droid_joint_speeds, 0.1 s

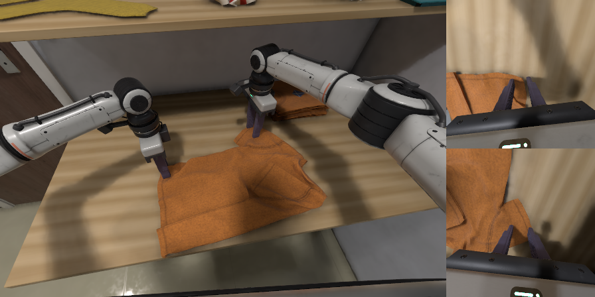R joints 78 9 -84 40 80 -83 -76, 620 -136 797, 0 0 -100, 96 29 0, 40. L joints 66 34 -75 92 74 -92 -16, 469 160 794, -5 -2 -100, 94 32 -6, 34. Torso joints 331. Base. Head -3 52. Camera 145 -4 1293, 62 -3 -78, -5 -100 0

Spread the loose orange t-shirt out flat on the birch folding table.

[-0.01, 0.00, 0.00, -0.01, -0.01, 0.01, -0.01, 0.69, 0.00, -0.01, 0.00, -0.02, -0.01, 0.01, -0.01, 0.74, 0.000, 0.000, 0.000, 0.00, 0.00, 0.00]
